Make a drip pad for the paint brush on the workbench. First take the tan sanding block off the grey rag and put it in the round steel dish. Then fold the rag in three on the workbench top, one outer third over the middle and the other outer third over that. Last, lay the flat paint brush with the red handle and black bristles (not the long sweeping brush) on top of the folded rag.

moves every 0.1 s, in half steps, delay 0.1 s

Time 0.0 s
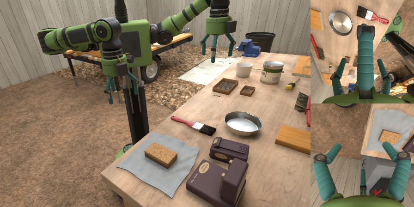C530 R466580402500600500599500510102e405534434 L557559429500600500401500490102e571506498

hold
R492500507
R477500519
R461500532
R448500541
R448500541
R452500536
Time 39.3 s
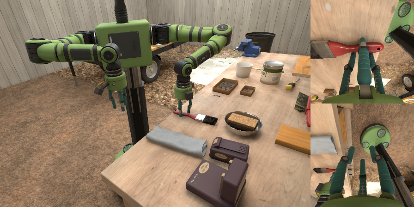C530 R459604426500600500400500505043e389541435 L530633451500600500401500512040e582551490

hold
hold
L500476500
L498452499
L494428490
L483422476
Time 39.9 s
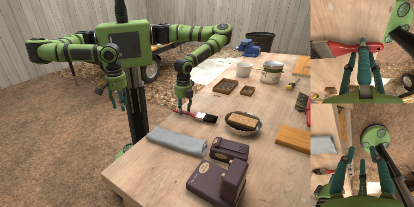C530 R459604426500600500400500505043e389541435 L530629451500600500401500512039e582551491

L466438444
L448462413501498498500
L432484388
L423496375e419488377
L418498370
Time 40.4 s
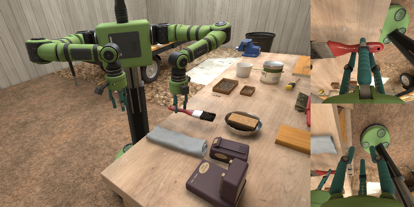C530 R459604426500600500400500505043e389541435 L522620438500600501401500511039e577547481

L420498371497498501500
L424498377
L431502390
L446512413
L462522438
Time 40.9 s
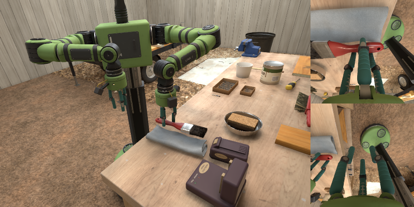C530 R459604426500600500400500505043e389541435 L506620414500600501401500510039e559547460

L480522465
hold
hold
L501502498
hold
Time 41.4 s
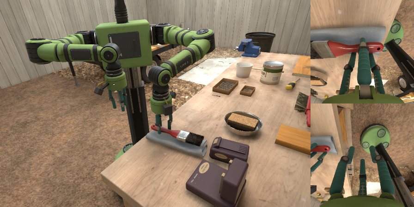C530 R459604426500600500400500505043e389541435 L503623408500600500401500510039e552549455

hold
L497516501
L495530504
L495538504
L498536504
L500524500
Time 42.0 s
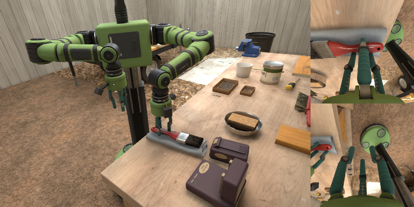C530 R459604426500600500400500505043e389542435 L502626408500600500401500510039e551551455

hold
L500504500
hold
L500500500500498500500
L500500500
hold
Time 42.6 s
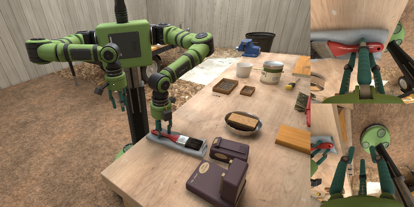C530 R459604426500600500400500505043e389542435 L502629408500600500401500510039e551553454

hold
L500500500500500500518
hold
hold
hold
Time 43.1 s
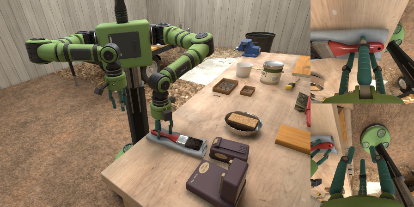C530 R459604426500600500400500505043e389542435 L502629408500600500400500509057e551553454

L500500500500500500504
L500492500e502490501
L500482500e502484501
L500464500e503474499
Re500496500 L501448503
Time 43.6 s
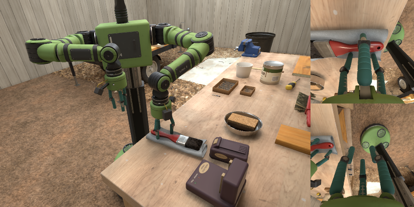C530 R459604426500600500400500505043e389542435 L502628408500600500400500509061e551552454

L503426504
L508408511
L518400523
L530398538
L541408552
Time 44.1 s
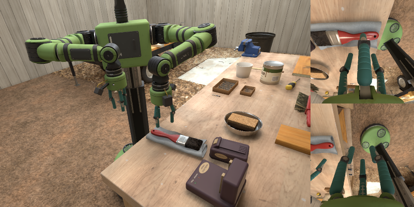C530 R459604426500600500400500505043e389541435 L504612410500600500400500509061e554544456

L547420558
L547436558
L540450550
L526468533
L513484518
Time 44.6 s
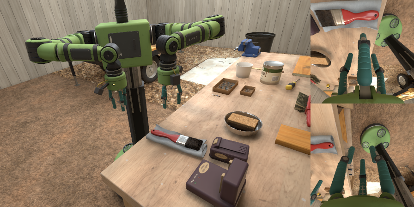C530 R459604426500600500400500505043e389541435 L512598420500600499400500509061e564537465

hold
hold
hold
hold
hold
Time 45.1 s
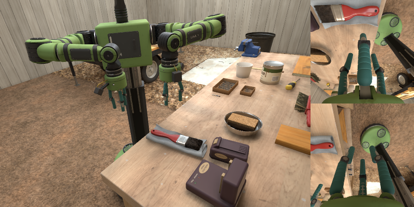C530 R459604426500600500400500505043e389541435 L513597422500600500400500509061e566536468

L500500500
hold
hold
hold
hold
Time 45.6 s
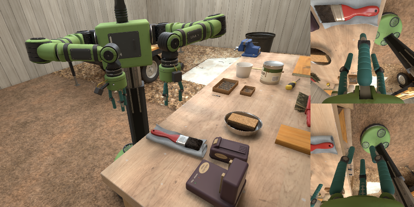C530 R459604426500600500400500505043e389541435 L513597422500600500400500509061e566536467

done
